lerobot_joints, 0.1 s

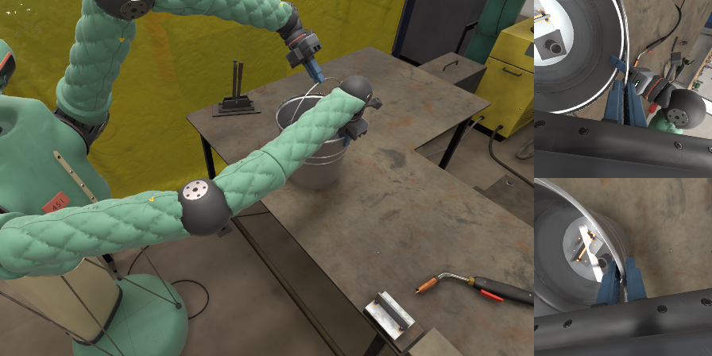R joints 99 -12 -88 45 -78 84 -166, 896 362 1151, 1 23 -97, 69 -70 -16, 10. L joints 144 -14 129 105 88 75 -23, 796 454 1305, 60 -39 -70, 57 -41 71, 5. Torso joints 680. Camera 810 -478 1824, -14 68 -72, 98 18 -2
{"right_j1.pos": 98.6, "right_j2.pos": -12.3, "right_j3.pos": -88.0, "right_j4.pos": 45.1, "right_j5.pos": -77.9, "right_j6.pos": 84.1, "right_j7.pos": -166.1, "right_grip.pos": 9, "left_j1.pos": 143.7, "left_j2.pos": -14.1, "left_j3.pos": 129.4, "left_j4.pos": 105.1, "left_j5.pos": 87.9, "left_j6.pos": 75.0, "left_j7.pos": -22.7, "left_grip.pos": 4, "t1.pos": 679.9}

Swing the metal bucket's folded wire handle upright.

{"right_j1.pos": 98.6, "right_j2.pos": -12.2, "right_j3.pos": -88.0, "right_j4.pos": 45.2, "right_j5.pos": -77.9, "right_j6.pos": 84.2, "right_j7.pos": -166.1, "right_grip.pos": 31, "left_j1.pos": 143.8, "left_j2.pos": -14.2, "left_j3.pos": 129.4, "left_j4.pos": 105.2, "left_j5.pos": 87.9, "left_j6.pos": 75.1, "left_j7.pos": -22.6, "left_grip.pos": 23, "t1.pos": 679.8}
